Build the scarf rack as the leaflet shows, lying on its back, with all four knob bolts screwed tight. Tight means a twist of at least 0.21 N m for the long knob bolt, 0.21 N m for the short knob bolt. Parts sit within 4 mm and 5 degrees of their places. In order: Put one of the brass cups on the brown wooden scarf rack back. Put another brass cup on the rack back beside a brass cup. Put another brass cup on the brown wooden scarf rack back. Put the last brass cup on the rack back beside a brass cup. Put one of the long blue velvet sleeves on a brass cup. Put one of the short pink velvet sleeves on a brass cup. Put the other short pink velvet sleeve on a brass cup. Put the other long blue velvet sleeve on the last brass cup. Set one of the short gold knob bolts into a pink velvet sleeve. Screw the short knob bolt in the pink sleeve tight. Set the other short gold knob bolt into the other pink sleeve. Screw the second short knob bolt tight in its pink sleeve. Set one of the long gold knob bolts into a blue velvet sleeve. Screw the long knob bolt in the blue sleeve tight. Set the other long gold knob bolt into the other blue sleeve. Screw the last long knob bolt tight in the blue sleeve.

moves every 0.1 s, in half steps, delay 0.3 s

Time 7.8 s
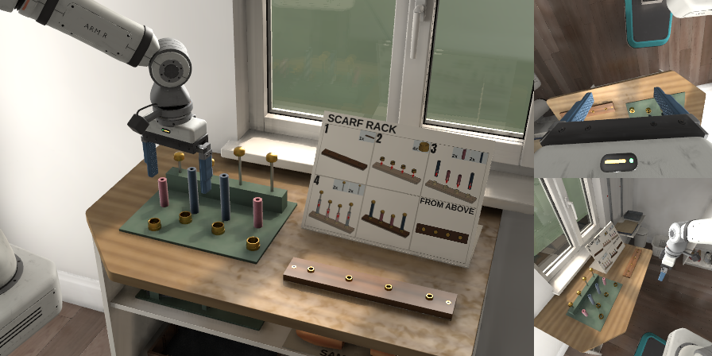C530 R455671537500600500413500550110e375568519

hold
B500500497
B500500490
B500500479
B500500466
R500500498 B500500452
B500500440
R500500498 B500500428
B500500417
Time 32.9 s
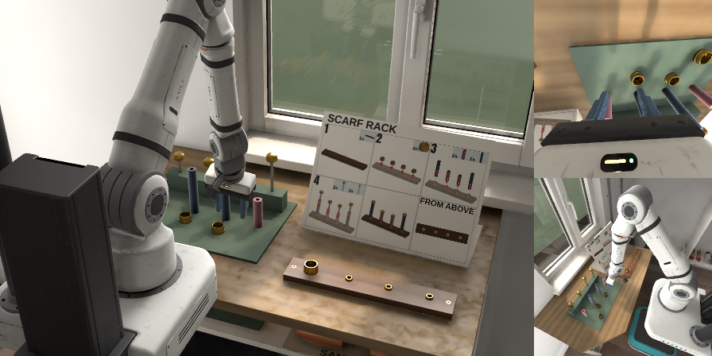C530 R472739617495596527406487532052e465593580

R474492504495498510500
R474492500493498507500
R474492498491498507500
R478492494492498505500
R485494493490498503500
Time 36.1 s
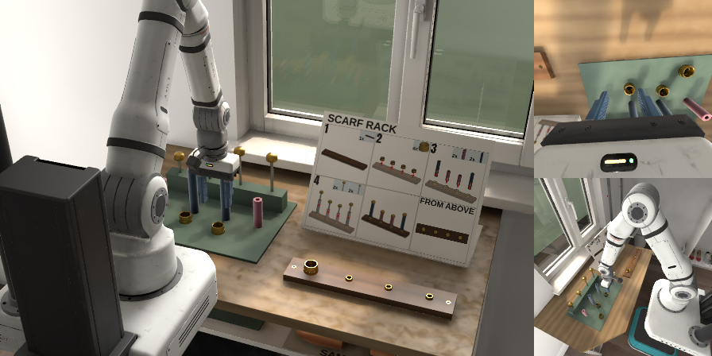C530 R465731614500600500406500535052e453589576

Re492512475
R500498500e492514473
Re490516471
Re490518469
Re491522467
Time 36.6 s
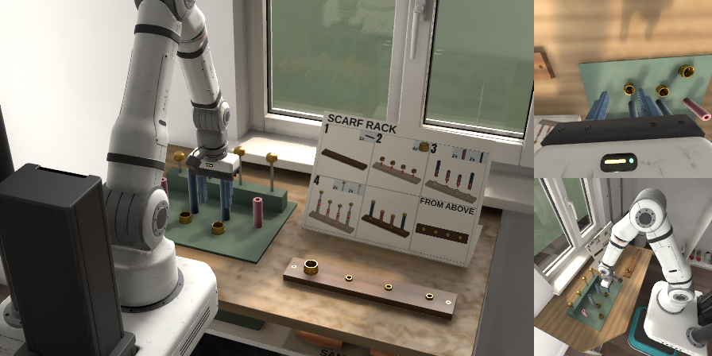C530 R465731614500600500406500535052e451592570

Re491524465
Re489526465
Re489526465
Re491528467
Re491528467
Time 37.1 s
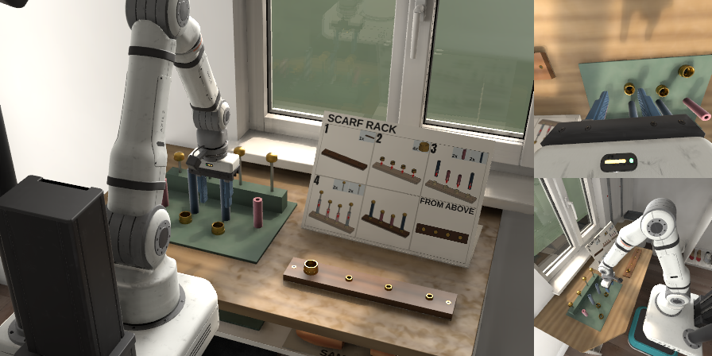C530 R465731614500600500406500535052e449597563

Re491530467
Re490530469
Re490530471
Re492530471
Re492532473
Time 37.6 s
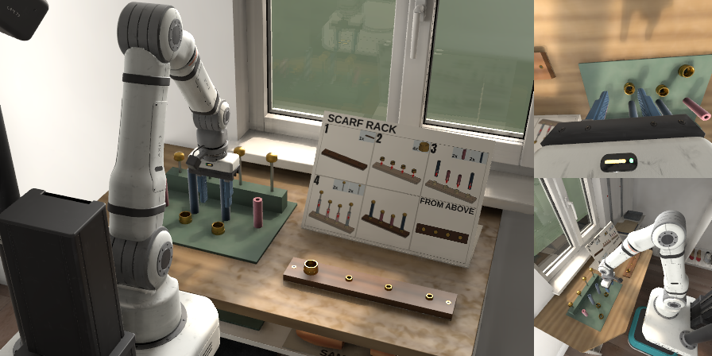C530 R465731614500600500406500535052e446604554

Re492532473
Re492534473
R500500500e492536473
Re492536475
Re492536475
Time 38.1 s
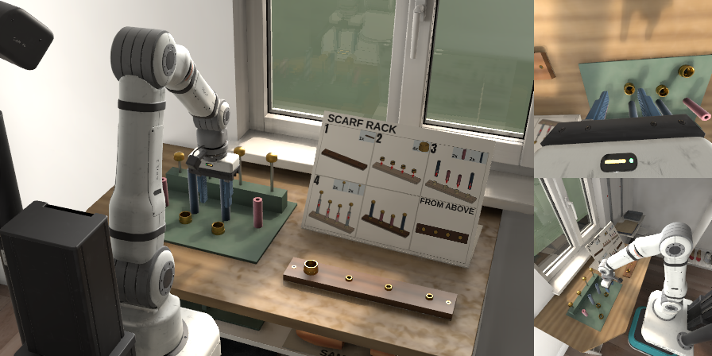C530 R465731614500600500406500535052e443615544

Re494536477
Re494534479
Re495530484
Re497524488
R500502500e497520490
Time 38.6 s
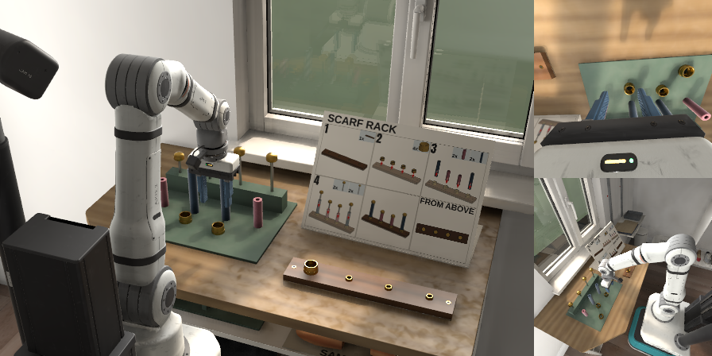C530 R465731614500600500406500535052e441624538

Re499518492
hold
Re498512494
hold
hold
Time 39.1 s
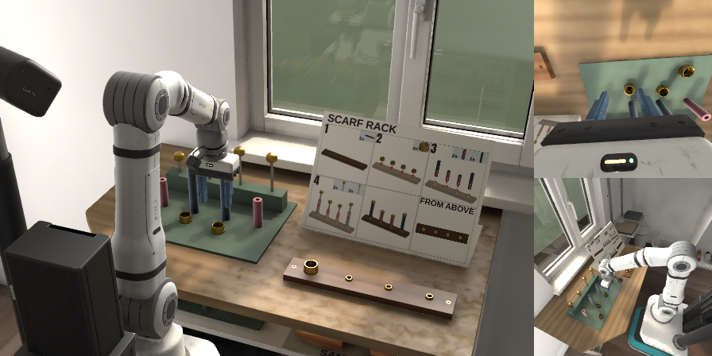C530 R465731614500600500406500535052e440629536

hold
hold
R500510504504500498500
R497522508510500497500
R497534512516500495500
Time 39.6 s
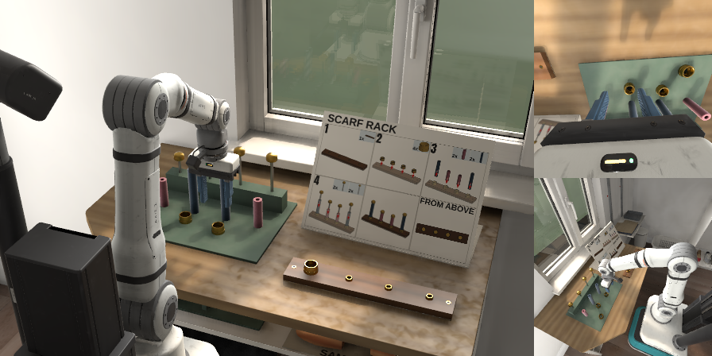C530 R465731614500600500406500535052e440631535

R497540516521500492500
R498544520521500492500
R498544520521500492500
R501540518521500492500
R497532514519500493500
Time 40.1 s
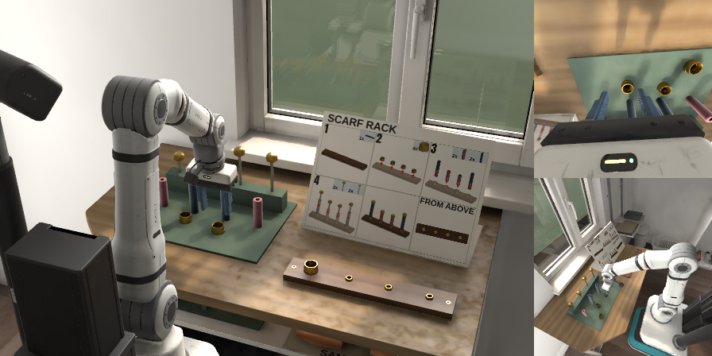C530 R464740618505599514406500535052e440631535

R497524510514500495500
R497516508508500497500
R500508504504500498500
hold
hold
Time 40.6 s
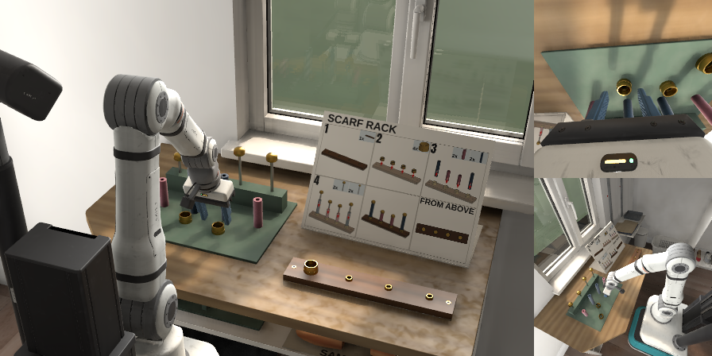C530 R464748621511595528407500535052e440631537

hold
R500508502
R502518506
R501528510
R501532512
R501526508
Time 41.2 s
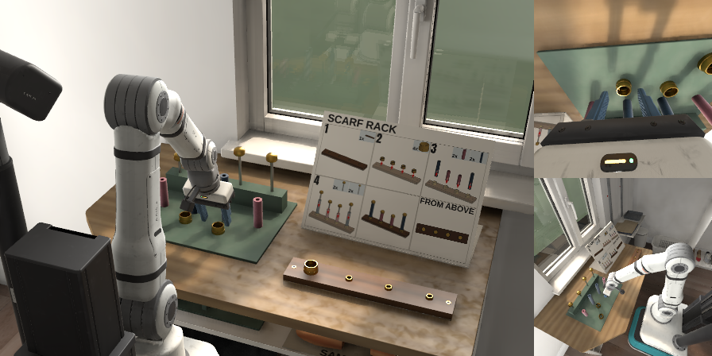C530 R464750622511595529407500536052e441632539

R502516504
hold
hold
hold
R500500500500500500460
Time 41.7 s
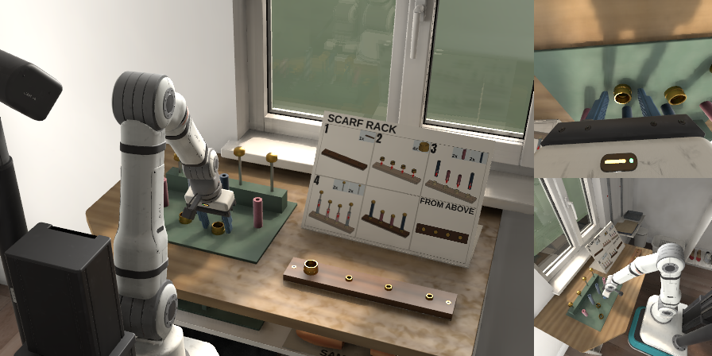C530 R464756624511595529407500536052e442633545

R500500500500500500460
R502500500500500500460
R500500500500500500460
R500500500500500500466
hold
hold
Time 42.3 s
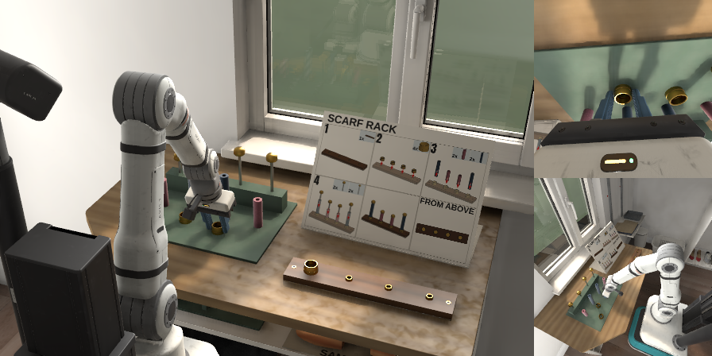C530 R465756624511595529407500536033e442633545

hold
R498484496
R499462488
R502440478
R508432471
R527450464
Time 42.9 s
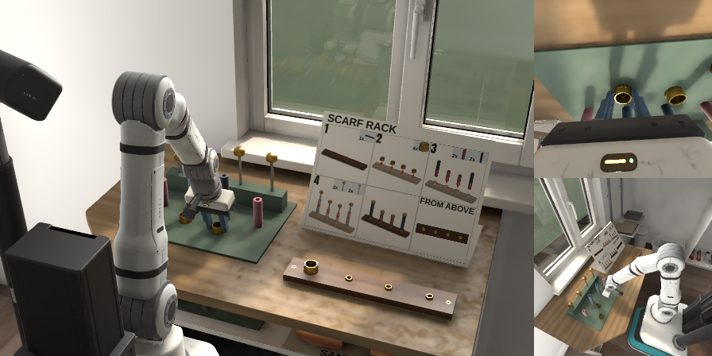C530 R464754623511595529407500536031e441632541

R550476458
R568494455
R576498452
R580500448
R582498449
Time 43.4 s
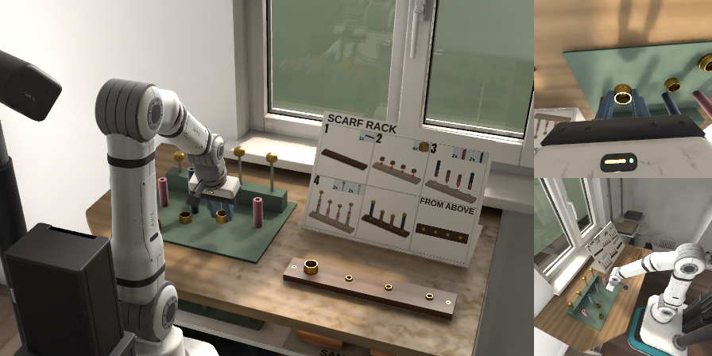C530 R472742614511595529406500535031e439630527

R580498448
R580498450
R582500451
R584500451
R582500451
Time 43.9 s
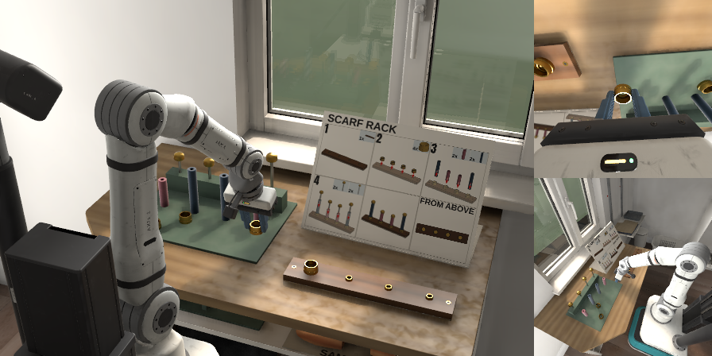C530 R493741600510595529406499535031e440630526

R582498451
R582500451
R582500453
R580500452
R578500452
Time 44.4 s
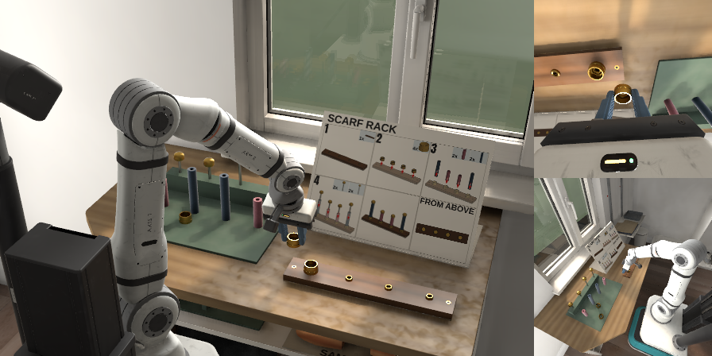C530 R513741588510595529406499535031e446630527

R574502454
R566502459
R546500472
R530498482
R515500493
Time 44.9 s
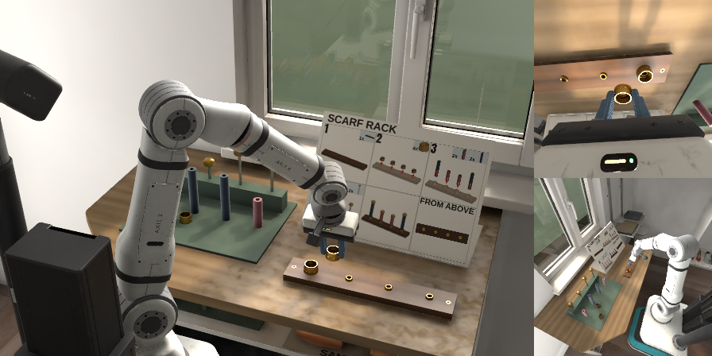C530 R534741576511595529406500535031e457632529

R506500498
hold
hold
hold
R498508500
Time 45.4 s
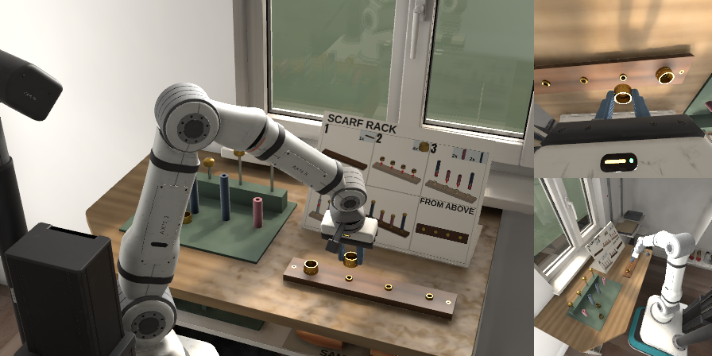C530 R542741571511595529407500536031e462634529

R498520500
R498534500
R498540500
R498532500
R498520500
hold
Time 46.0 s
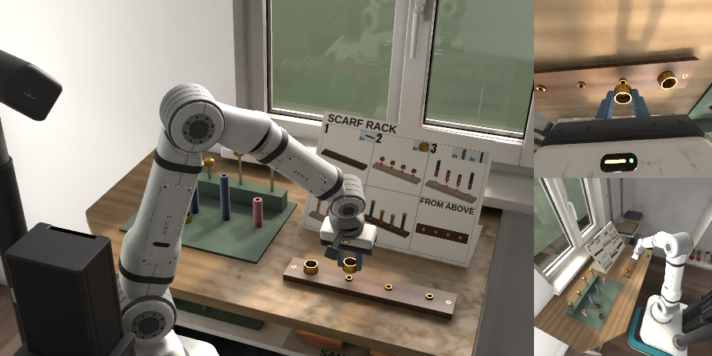C530 R541748571511595529407500535031e466635530

R500502500
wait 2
R502500500
R502504500
R500506498
R498506498
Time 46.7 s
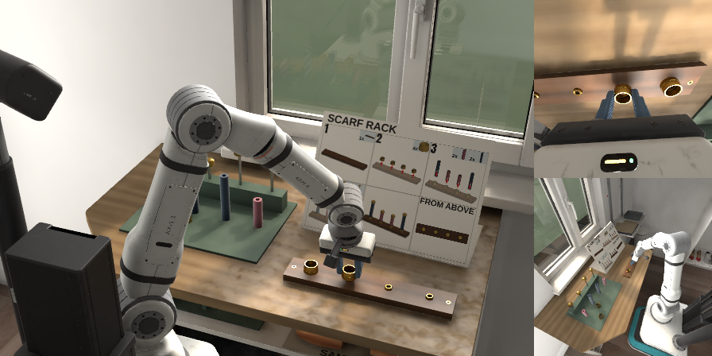C530 R541751571511595529407500536031e467635531

R498504500
R500504500
R500504500
R500504500
R500506500
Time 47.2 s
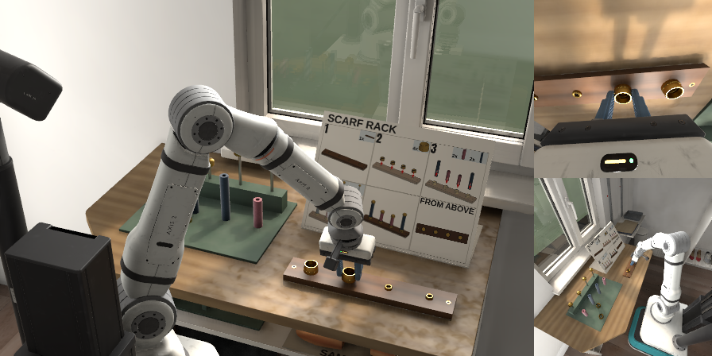C530 R541752571511595529407500536031e468636531

R500506500
R500500500
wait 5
R500500500500500500522
hold
hold
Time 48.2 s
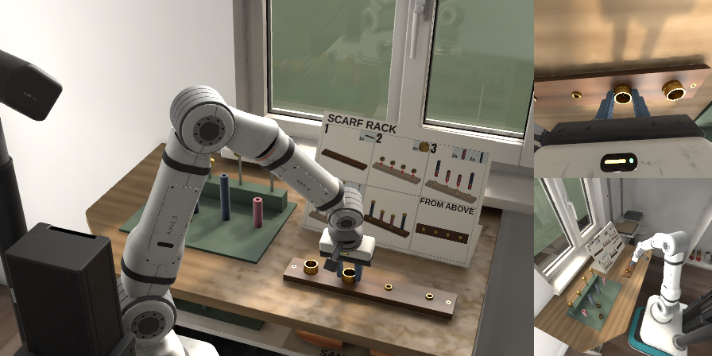C530 R541753571511595529407500536031e469636531

hold
hold
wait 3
R496480496
R493460491
R482446495
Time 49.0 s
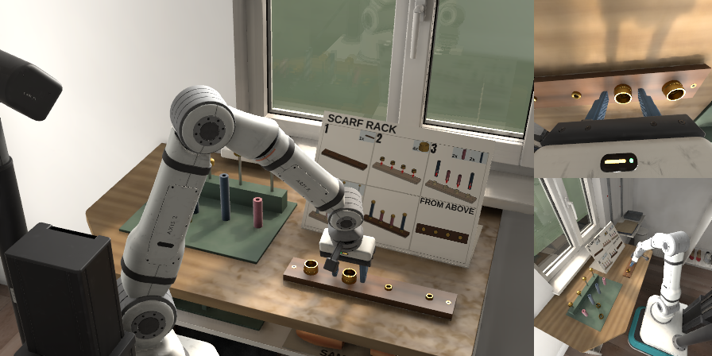C530 R541753571511595529407500536053e469636531

R470446504
R448464522
R431486539
R422498548
R420500550
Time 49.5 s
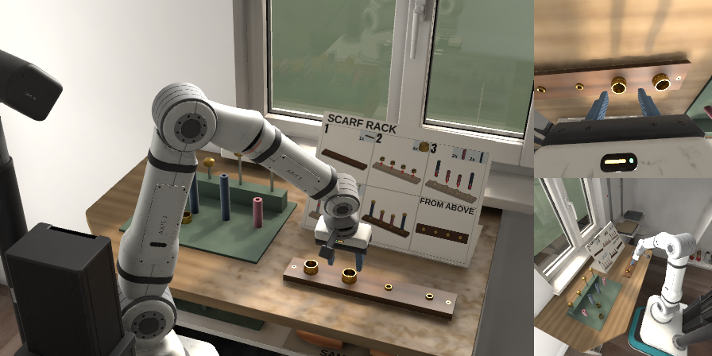C530 R537743570511595529407500536053e460633528

R418502551
R417502553
R417500553
R417500553
R418500551
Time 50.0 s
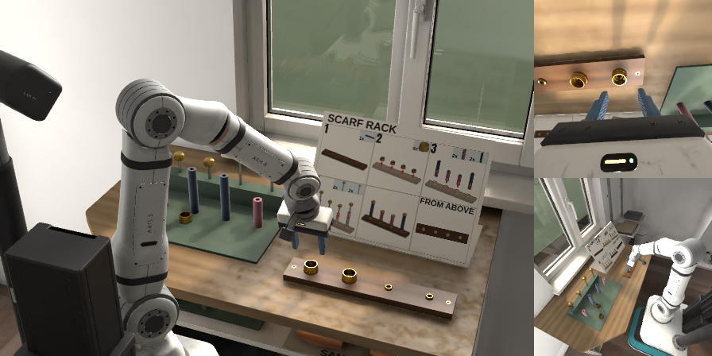C530 R515741584511595528407501536053e444630526

R416500549
R418502549
R418504549
R420504552
R419500556
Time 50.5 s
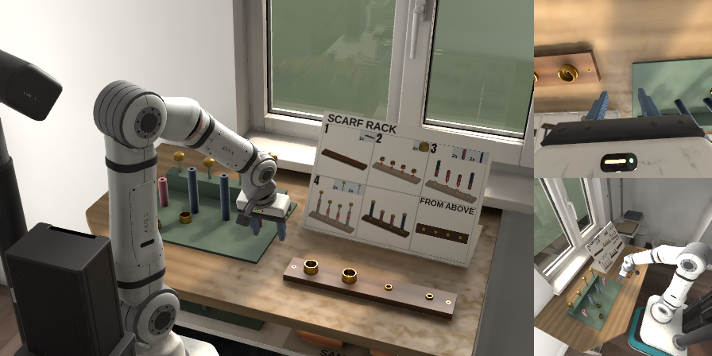C530 R492741598512595528407501536053e438630524

R419500556
R419502554
R419504554
R419504554
R421506554
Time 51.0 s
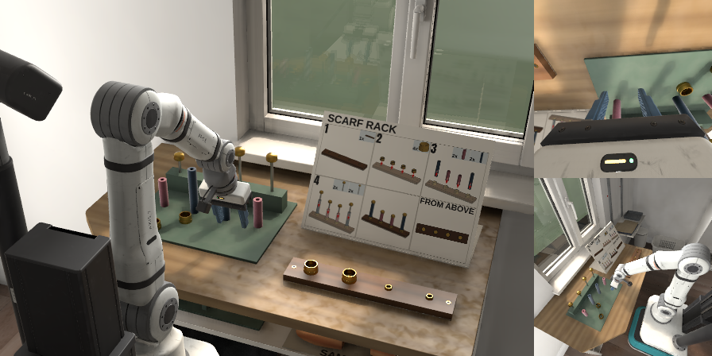C530 R473742611512595528407501536053e438630526

R426510552
R435520553
R446528550
R463526537
R478518522
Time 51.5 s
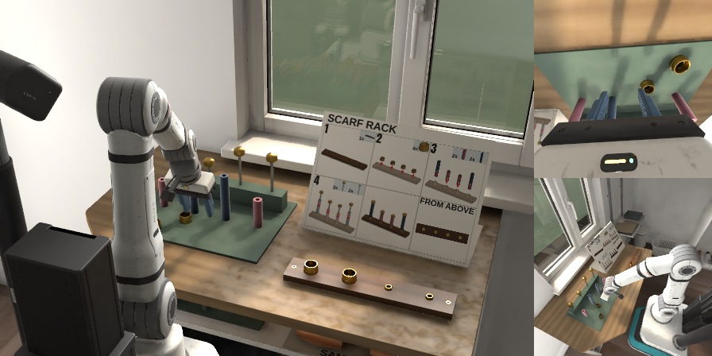C530 R451744625512595528407501536053e437631535

R489508509
R496502504
hold
hold
hold
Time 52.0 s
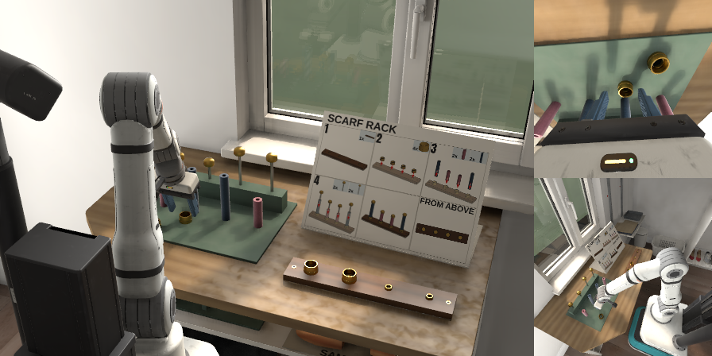C530 R442749633511595528407500536053e436633545

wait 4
R500508504
R499516508
R501526514
R503532516
R501526514
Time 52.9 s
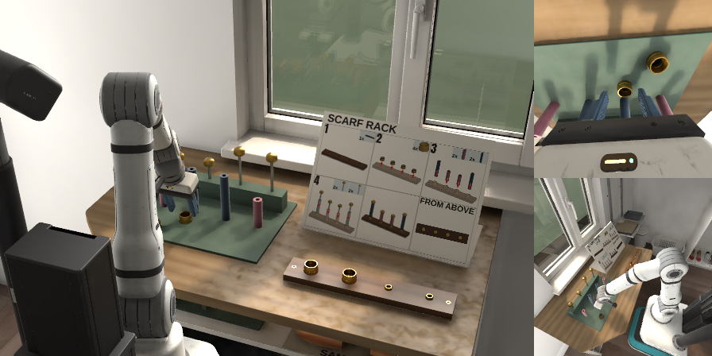C530 R442750633511595529407500536053e436633546

R501514508
hold
hold
hold
R500500500500500500460
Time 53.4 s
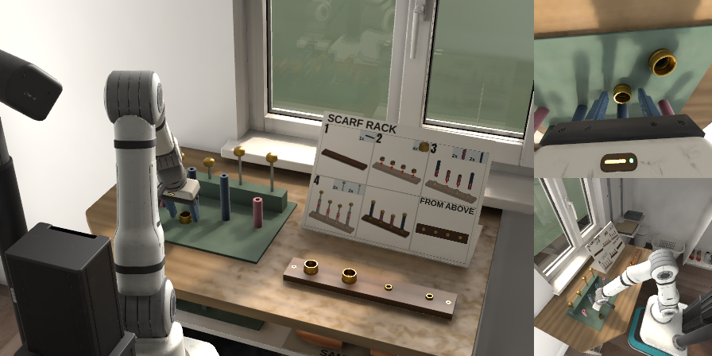C530 R443756637511595529407500536053e436635553

R500500500500500500460
R500500500500500500460
R500500498500500500460
R500500500500500500463
R500500500
hold
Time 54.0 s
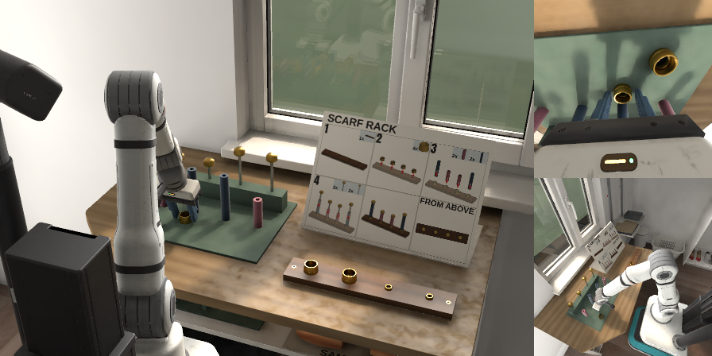C530 R443756637511595529407500536034e436635553

hold
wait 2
R498482496
R497460488
R500440478
R508434471
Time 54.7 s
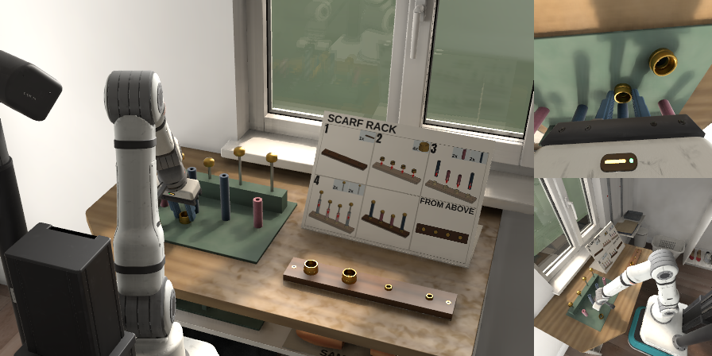C530 R443756637511595528407500536031e436635552

R533450463
R558472457
R576488454
R582494451
R584498449
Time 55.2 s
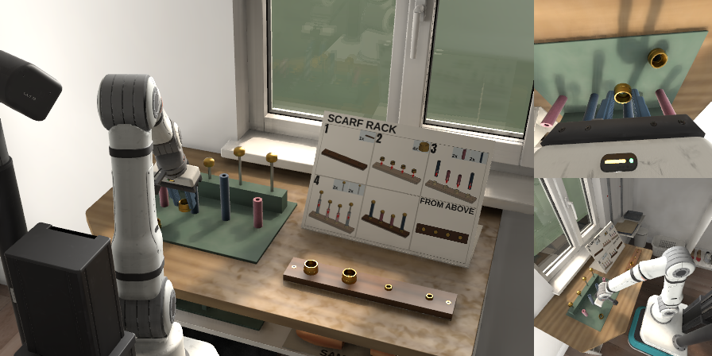C530 R445742630511595529406500535031e436631538

R584502449
R584502449
R586498451
R586500451
R586502451
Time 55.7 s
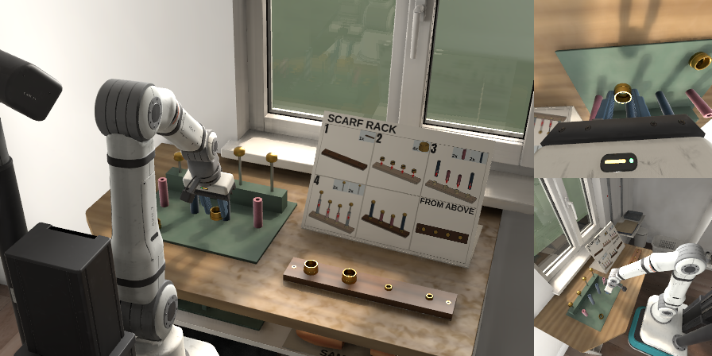C530 R469741616510595529406499535031e438630527

R586502451
R586500451
R586500451
R586500451
R588502451
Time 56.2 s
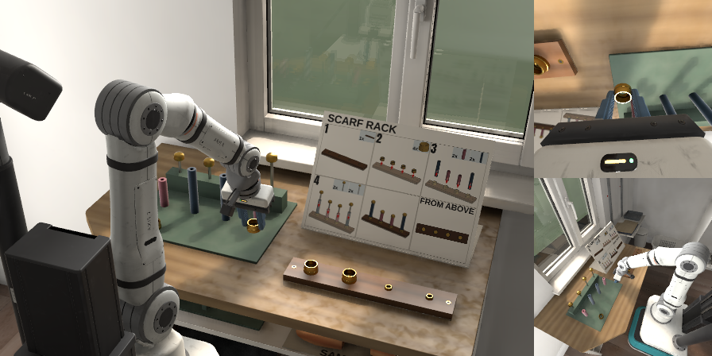C530 R492741602510595529406499535031e441630526

R588502451
R588502453
R588500453
R588498455
R588498455
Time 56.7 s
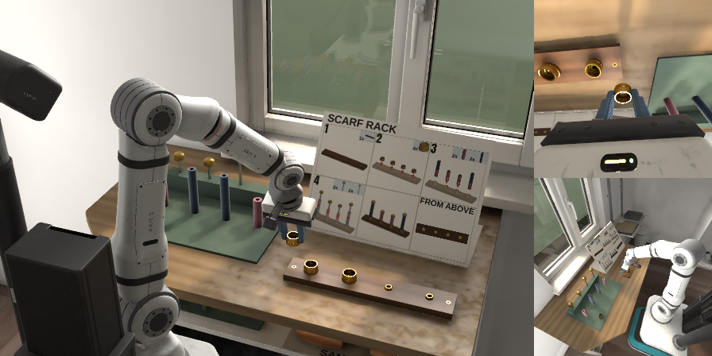C530 R515741589511595529406500535031e449631529

R588498453
R588498451
R586500451
R584500451
R580500454
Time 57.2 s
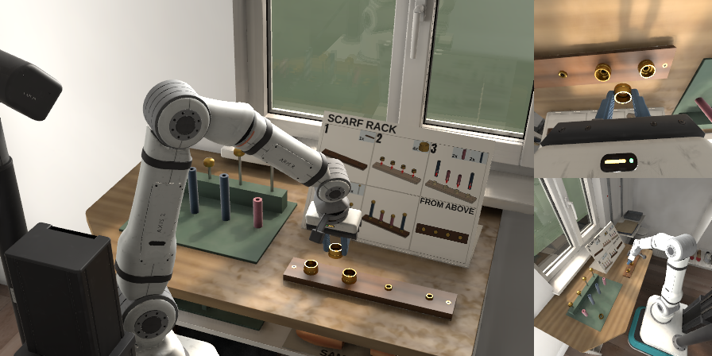C530 R536741578511595529406500535031e459633530

R570500460
R553500470
R532500482
R515498493
hold
